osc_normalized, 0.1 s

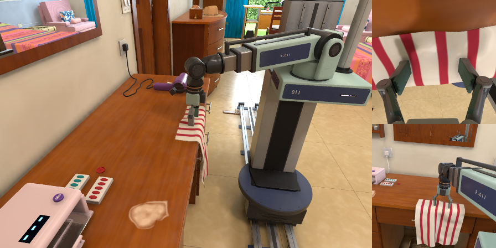R 258 -488 8, 0 0 -100, -99 10 0, 77. Base. Camera 1110 -388 505, -85 -13 -52, -16 99 1

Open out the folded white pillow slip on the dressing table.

[0.000, 0.000, 0.000, 0.000, 0.000, 0.000, -0.59, 0.000, 0.000, 0.000]
